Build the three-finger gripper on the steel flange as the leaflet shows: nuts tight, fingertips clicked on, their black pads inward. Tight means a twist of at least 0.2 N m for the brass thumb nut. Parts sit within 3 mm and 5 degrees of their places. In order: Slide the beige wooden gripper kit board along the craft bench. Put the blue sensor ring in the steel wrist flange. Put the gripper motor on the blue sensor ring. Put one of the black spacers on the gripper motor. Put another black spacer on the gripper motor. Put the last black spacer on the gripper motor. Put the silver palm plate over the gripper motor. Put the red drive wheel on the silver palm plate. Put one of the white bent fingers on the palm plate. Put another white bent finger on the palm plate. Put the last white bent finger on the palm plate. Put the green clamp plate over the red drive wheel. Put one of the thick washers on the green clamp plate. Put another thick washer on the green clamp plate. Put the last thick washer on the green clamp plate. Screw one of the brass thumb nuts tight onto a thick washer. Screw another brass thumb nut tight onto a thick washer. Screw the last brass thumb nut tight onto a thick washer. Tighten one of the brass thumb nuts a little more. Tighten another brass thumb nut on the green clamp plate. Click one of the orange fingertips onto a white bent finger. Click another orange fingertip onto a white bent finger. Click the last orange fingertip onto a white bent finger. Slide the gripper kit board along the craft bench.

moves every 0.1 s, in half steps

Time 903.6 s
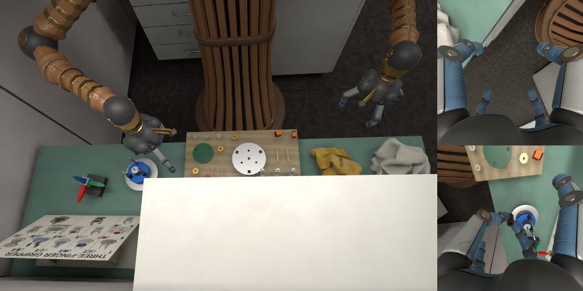C570 R416732337501600500422501438011t500485678i615500677m500515679r384500677e337669405 L613753380500600500400500502150t500585679i585500679m500416679r416500679e631688483

R398506477500510502500e472484547
R400512477500510500500e476486543
R408518480500510500500e483494540
R429520485500508502500e488498529
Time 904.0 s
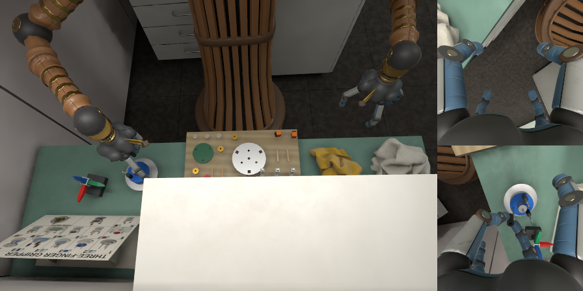C570 R393736331501600501417501445011t500485678i615500677m500515679r384500677e331667415 L613752380500600500400500502150t500585679i585500679m500416679r416500679e631688483

R453520490e494500515
R476512497498502502500e497500508
Re500500502
hold
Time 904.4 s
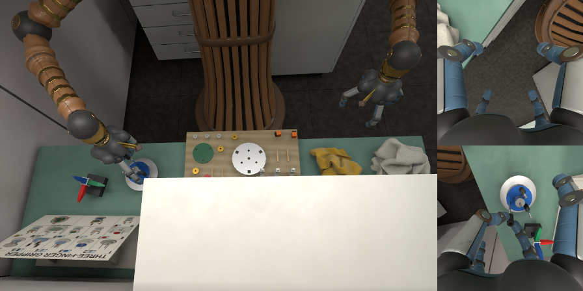C570 R388738330500600500416500446011t500485678i615500677m500515679r384500677e331667418 L613752380500600500400500502150t500585679i585500679m500416679r416500679e631688483

hold
hold
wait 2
R502498500
hold
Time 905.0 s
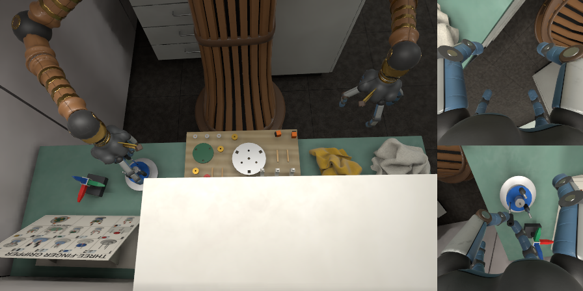C570 R388738330500600500416500446011t500485678i615500677m500515679r384500677e331667417 L613752380500600500400500502150t500585679i585500679m500416679r416500679e631688483

hold
hold
R501504504
R501506506
R501506504m499486492
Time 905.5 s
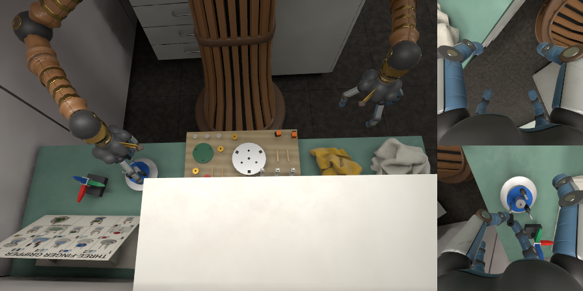C570 R389739331500600500416500446011t500485678i615500677m500515679r384500677e331667418 L613752380500600500400500502150t500585679i585500679m500416679r416500679e631688483

R500506502
R500506502
R500506502
R500508502
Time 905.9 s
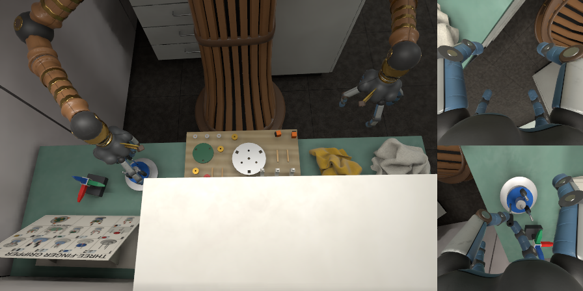C570 R389741330500600500416500446010t500485678i615500677m498515678r384500677e331668418 L613753380500600500400500502150t500585679i585500679m500416679r416500679e631688483

R500510502
Rm502487493
hold
hold
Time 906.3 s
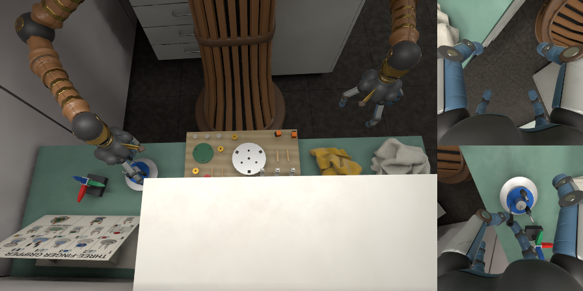C570 R389742330500600500416500446010t500485678i615500677m498515678r384500677e332669418 L613753380500600500400500502150t500585679i585500679m500416679r416500679e631688483

R500518502
R500538502
R500548502
R500550502500500500500e510516499
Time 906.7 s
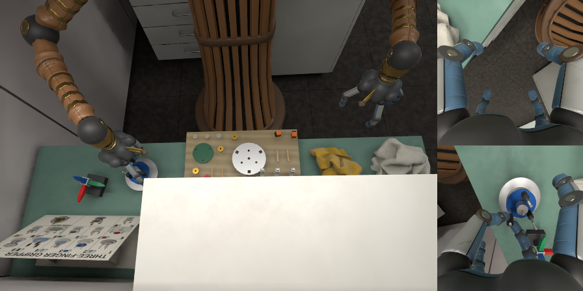C570 R389751330500600500416500446010t500485678i615500677m498515678r384500677e333672419 L613752380500600500400500502150t500585679i585500679m500416679r416500679e631688483

R500548504
R500542502
R501532504
R500520502
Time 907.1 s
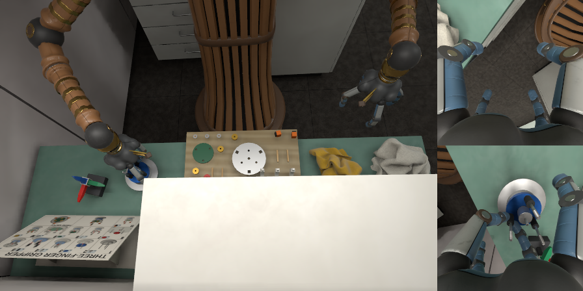C570 R389759331500600500416500446010t500485678i615500677m499515678r384500677e335676419 L613753380500600500400500502150t500585679i585500679m500416679r416500679e631688483

R500508502
Rm503487493
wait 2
Rt500504498m501494497
Rt500501500m499500500
Rt500499500m500501500
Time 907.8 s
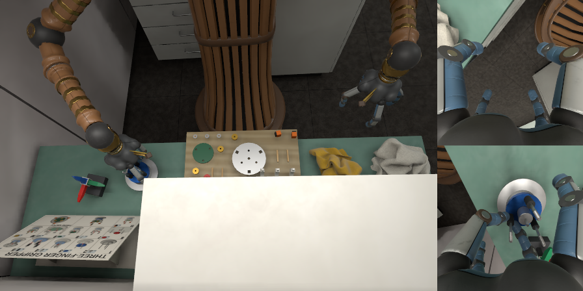C570 R389760331500600500416500446011t500485679i615500677m499515678r384500677e335676419 L613753380500600500400500502150t500585679i585500679m500416679r416500679e631688483

Rt500498500m500501500
Rt500498499m500502499
Rt500497500i502500499m500503500r498500499
Rt500495500i513500493m501506500r487500493
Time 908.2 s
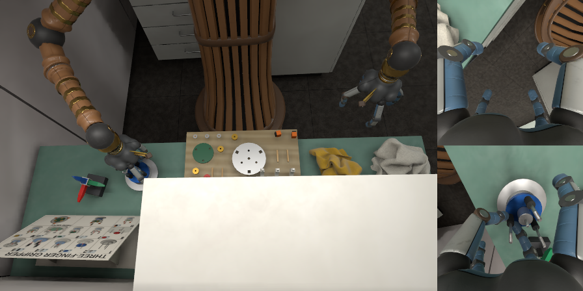C570 R389760331500600500416500446016t500482678i616500676m499518678r384500677e335676419 L613753380500600500400500502150t500585679i585500679m500416679r416500679e631688483

Ri517500491r479500489
Ri521500487r482500490
Ri513500491r485500489
R500482502i510500493r494500495
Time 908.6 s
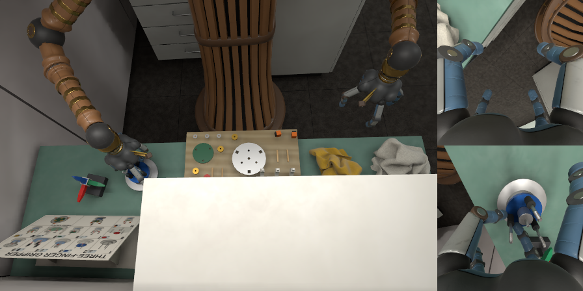C570 R389760331500600500416500446025t500478678i637500664m500523678r363500665e335676419 L613752380500600500400500502150t500585679i585500679m500416679r416500679e631688483

R500452502i508500494r490500491
R500428502r491500492e483466490
R500418500i503500497r492500493
R510430501502492500500r495500496
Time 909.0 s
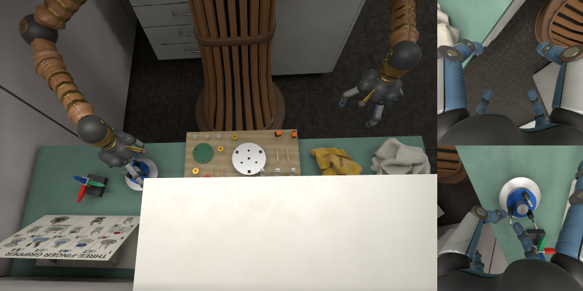C570 R389746331500600499416500446025t500478678i645500658m500523678r357500660e332671418 L613753380500600500400500502150t500585679i585500679m500416679r416500679e631688483

R526456503502476500500i501500499r496500497
R544482504500466500500r499500499
R558496503500464500500e509488461
R560506504500464500500e511490457
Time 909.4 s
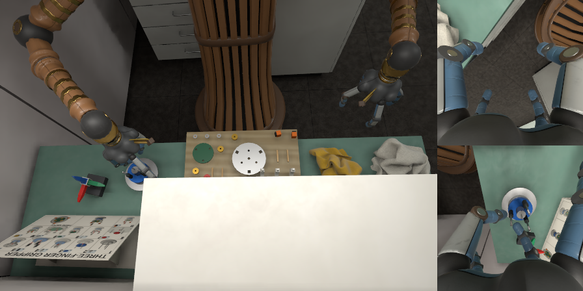C570 R397741331500600500430500429025t500478678i646500657m500523678r355500658e332667412 L613752380500600500400500502150t500585679i585500679m500416679r416500679e631688483

R556514503500464498500
R552524505500464498500
R552534505500464500500r498500498
R552540505500466500500
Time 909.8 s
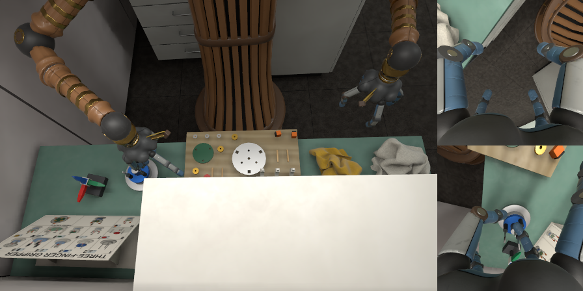C570 R410746331500600500453500412025t500478678i646500657m500523678r355500659e336667404 L613752380500600500400500502150t500585679i585500679m500416679r416500679e631688483

R546540504500472500500
R532530504500482498500
R514512504498492498500
hold
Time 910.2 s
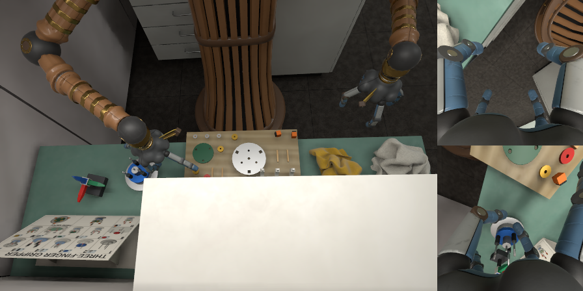C570 R417753332500600500467500406025t500478678i646500657m500523678r356500659e339670400 L613753380500600500400500502150t500585679i585500679m500416679r416500679e631688483

R498498502
hold
hold
Rt500499501m500501501
Rt500487505i495500505m500513505r502500502
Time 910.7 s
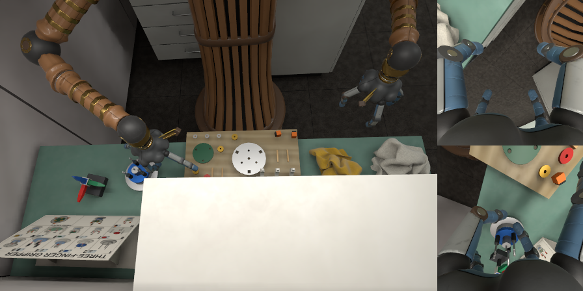C570 R417753331500600500466500406026t500478679i646500657m500523679r356500659e339670401 L613753380500600500400500502150t500585679i585500679m500416679r416500679e631688483

Rt500460509i484500512m500540509r514500510
Rt500438505i472500518m500562505r523500515
Rt500435497i470500516m500570495r529500515
Rt500455492m500549491
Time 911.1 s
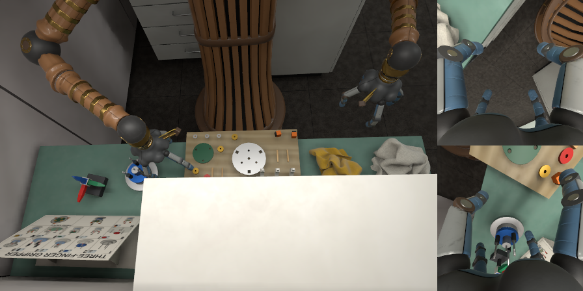C570 R417753332500600500466500406150t500414686i620500675m500584686r381500677e339670401 L613753380500600500400500502150t500585679i585500679m500416679r416500679e631688483

Rt500476493i490500504
hold
hold
hold
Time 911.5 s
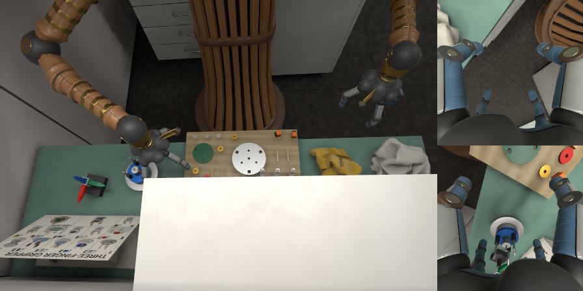C570 R417753332500600500466500406195t500390679i610500679m500609679r390500679e339670401 L613753380500600500400500502150t500585679i585500679m500416679r416500679e631688483

R526492503500494500500t500506500i496500500m500497500r503500500e511494475
R554484503500488500500t500512500i491500500m500491500r508500500e522494456
R576480504500484500500t500511500i488500500m500488500r512500500e533498444
R590482503500482500500t500508500i488500500m500489500r511500500e544504437
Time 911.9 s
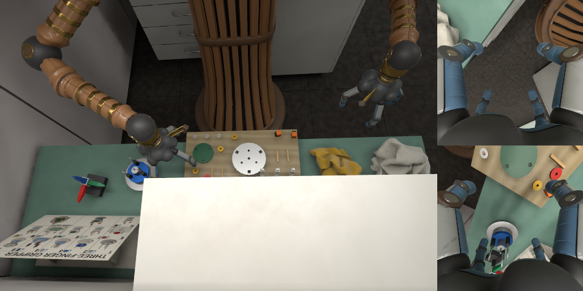C570 R427750332500600500474500404179t500401679i601500679m500600679r399500679e343669393 L613753380500600500400500502150t500585679i585500679m500416679r416500679e631688483

R596486504500482500500t500506500i488500500m500489500r511500500e553508432
R596494506500482500500t500505500i488500500m500489500r511500500e557510435
R596500506500480500500t500505500i495500500m500495500r509500500e562510437
R594504504500478500500t500506500i496500500m500495500r504500500e566510440
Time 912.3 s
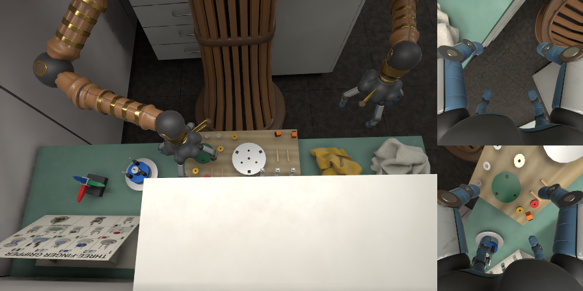C570 R449748332499600500488500401159t500408679i587500679m500587679r413500679e356671378 L613753380500600500400500502150t500585679i585500679m500416679r416500679e631688483

R594508504500480498500t500503500i499500500m500499500e570512444
R594512506500480498500t500499500i492500500m500492500r506500500e571514448
R594516506498482498500t500499499i499500500m500499500r502500500e575514451
R594520506498482500500t500502499i499500500r500500499e578514455
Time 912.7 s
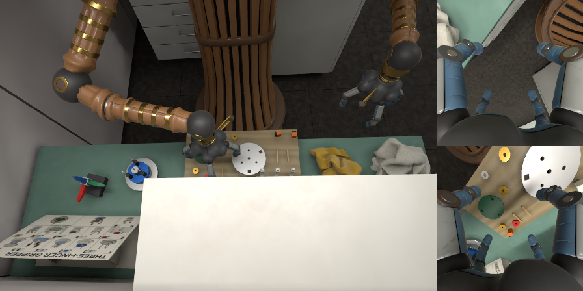C570 R470751333500600501503501400152t500410679i583500679m500583679r417500679e372674366 L613753380500600500400500502150t500585679i585500679m500416679r416500679e631688483

R592520506498482500500t500506500i496500500m500496500r505500500e580512460
R590522505498482498500t500504500i501500500m500501500r499500500e579510464
R588522505498482498500e579510468
R582522504498482498500e578510474
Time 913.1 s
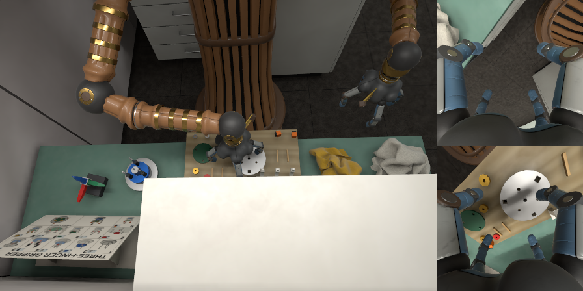C570 R491757333499600501517501402148t500415679i583500679m500583679r416500679e390676357 L613753380500600500400500502150t500585679i585500679m500416679r416500679e631688483

R562526504500486498500e561510483
R538526503500492498500i501500500
R516514502
R502502502
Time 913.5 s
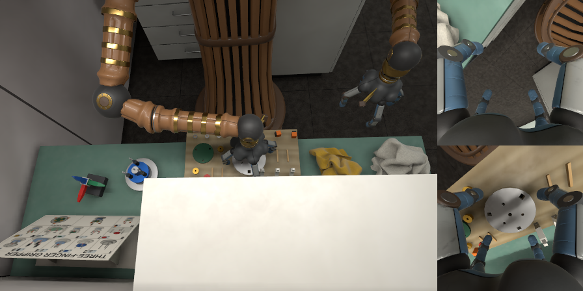C570 R501762334499600501524501403149t500416679i584500679m500584679r416500679e400678355 L613753380500600500400500502150t500585679i585500679m500416679r416500679e631688483

hold
hold
hold
hold
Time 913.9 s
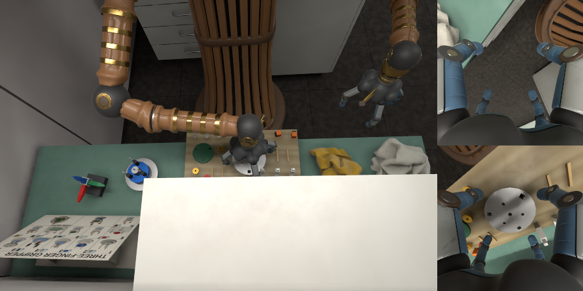C570 R501762334500600501524501403149t500416679i584500679m500584679r416500679e400678355 L613753380500600500400500502150t500585679i585500679m500416679r416500679e631688483

hold
R496498501
hold
hold
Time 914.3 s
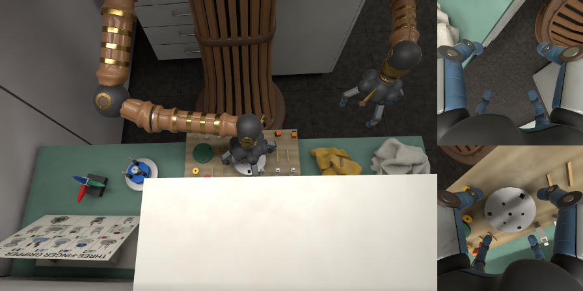C570 R501762334500600501524501403149t500416679i584500679m500584679r416500679e399678355 L613753380500600500400500502150t500585679i585500679m500416679r416500679e631688483

hold
R498512502498500500500
R500526504
R500528504498498500500
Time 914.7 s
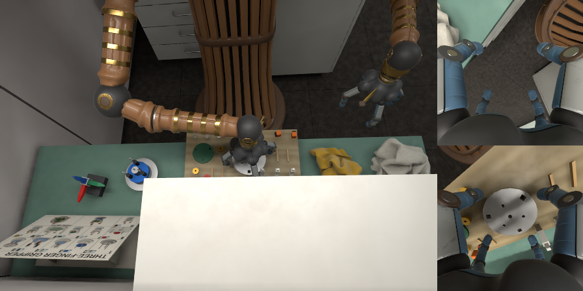C570 R501765334500600500524500403149t500416679i584500679m500584679r415500679e400679356 L613753380500600500400500502150t500585679i585500679m500416679r416500679e631688483

R498524504
R498522502
R498518502
R498508502
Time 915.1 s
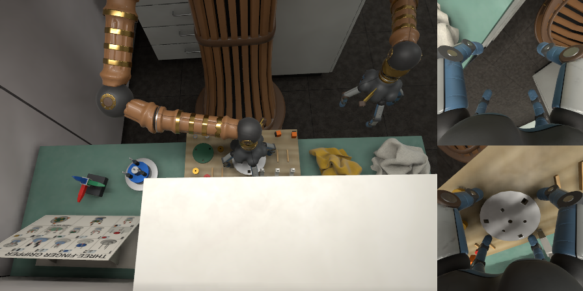C570 R501770334500600500525500403149t500416679i584500679m500584679r415500679e401682357 L613753380500600500400500502150t500585679i585500679m500416679r416500679e631688483

hold
Rt500503500i498500500m500498500r503500500
Rt500509500i492500500m500492500r508500500
Rt500512500i488500500m500488500r512500500
Ri488500500m500488500r512500500
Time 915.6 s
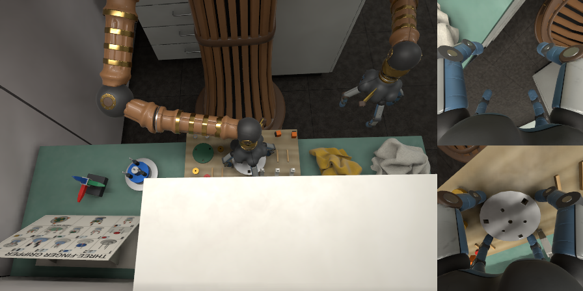C570 R501770334500600499525500403134t500424679i577500679m500577679r423500679e400682357 L613753380500600500400500502150t500585679i585500679m500416679r416500679e631688483

Rt500494500i500500499m500495500r505500500
Rt500497500i495500500m500495500r505500500
Rt500508499i481500498m500481498r519500498
Rt500520499i467500496m500468495r532500495
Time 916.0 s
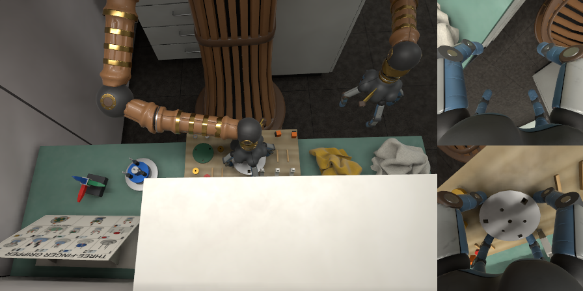C570 R501770334500600499525500403130t500423679i576499679m500573679r427499679e400682357 L613753380500600500400500502150t500585679i585500679m500416679r416500679e631688483

Rt500521498i463501494m500465493r536501493
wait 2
R500490502e501492494
R498478502e499488492
R498468502e497486492
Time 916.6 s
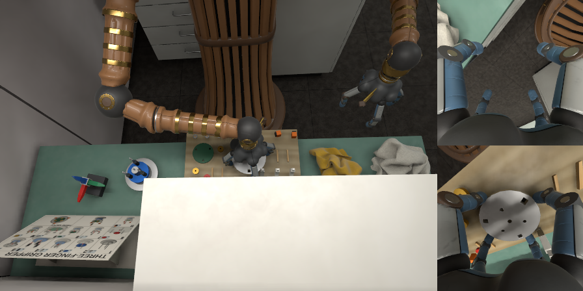C570 R501767334500600499525499403127t500424679i575500679m499571679r428499679e400680357 L613753380500600500400500502150t500585679i585500679m500416679r416500679e631688483

R498462502e497484492
R498450502e497482490
R498444502e495480489
R500446504e498478488
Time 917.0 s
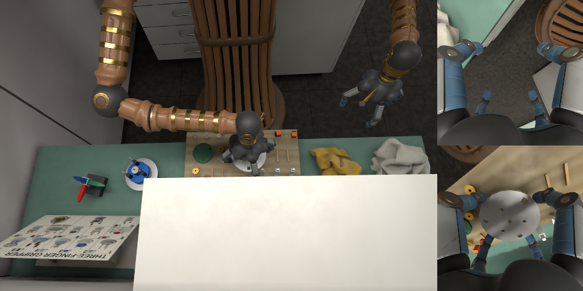C570 R501757334500600499525499403127t500424679i575500679m499571679r428499679e399677355 L613753380500600500400500502150t500585679i585500679m500416679r416500679e631688483

R500452502e500480488
R498470502e501488492
R498488502e502496498
Re502498498
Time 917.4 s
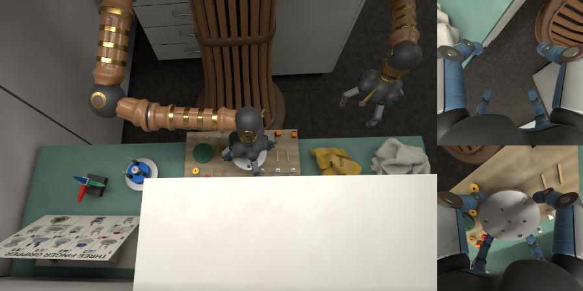C570 R501752334500600499525499403127t500424679i575500679m499571679r428499679e398674353 L613753380500600500400500502150t500585679i585500679m500416679r416500679e631688483

hold
R496492501m502467494r535502493
R488474500
R472458498
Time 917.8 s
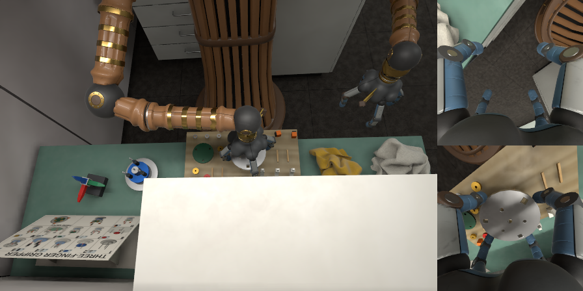C570 R500751334500600499525499403127t500424679i575499679m500571679r428499679e397673353 L613753380500600500400500502150t500585679i585500679m500416679r416500679e631688483

R440458496500498498500e447476507
R410470493502496500500e421476520
R394474491502496500500e414478529
R394476491e413478533
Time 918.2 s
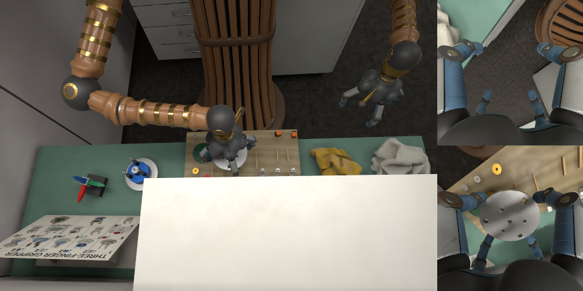C570 R480743332501600500528499404127t500424679i575499679m500571679r428499679e381669358 L613753380500600500400500502150t500585679i585500679m500416679r416500679e631688483

R394476491500496500500e417474536
R396474491e420472540
R396476491502496502500e422470543
R394478491502496502500e428470545
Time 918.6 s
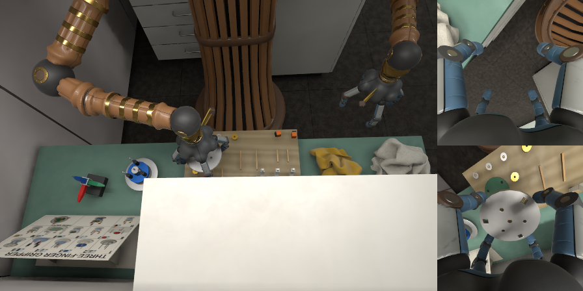C570 R457738329501600500531500405127t500424679i575499679m500571679r428499679e362663367 L613753380500600500400500502150t500585679i585500679m500416679r416500679e631688483

R394482491502496500500e429472550
R393484489500496500500e435472552
R392488490e439474555
R392490490500498502500e443472555
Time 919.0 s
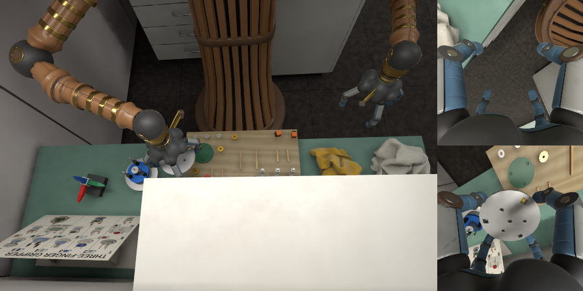C570 R433736326501600500533499406127t500424679i575499679m500571679r428499679e346657380 L613753380500600500400500502150t500585679i585500679m500416679r416500679e631688483

R394494493502496502500e449476554
R394496491e455480555
R395502489500496500500e459480555
R394504491500496500500e463480552
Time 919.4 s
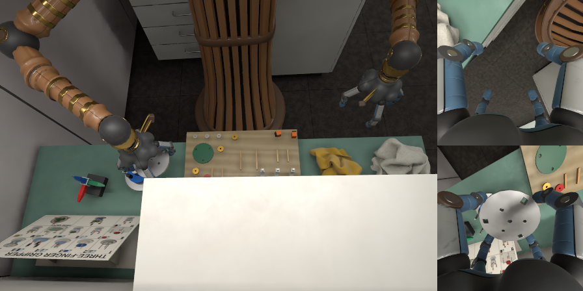C570 R410737324501600500537500407127t500424679i575499679m500571679r428499679e335652393 L613753380500600500400500502150t500585679i585500679m500416679r416500679e631688483

R396508491500496502500e468482548
R404514492500496502500e477490541
R426518495e486498529
R452518498e492502519
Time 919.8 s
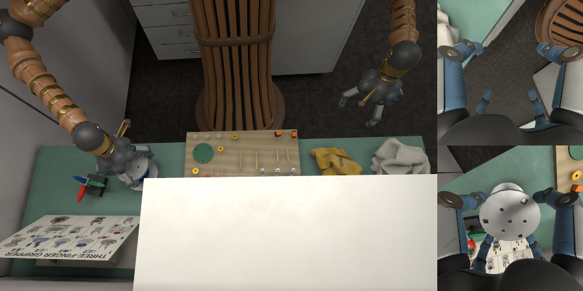C570 R391741322501600501539500408127t500424679i575499679m500571679r428499679e330650403 L613752380500600500400500502150t500585679i585500679m500416679r416500679e631688483

R478508499e497502508
Re500500500
hold
R502496502500498500500
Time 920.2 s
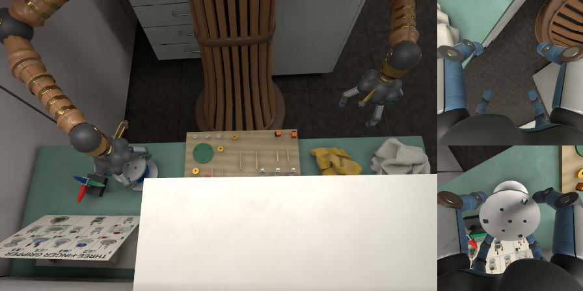C570 R390742322500600500539500408127t500424679i575499679m500571679r428499679e329651405 L613753380500600500400500502150t500585679i585500679m500416679r416500679e631688483

hold
R500496502
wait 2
R502494502
Rt500520498i464502494m500467494
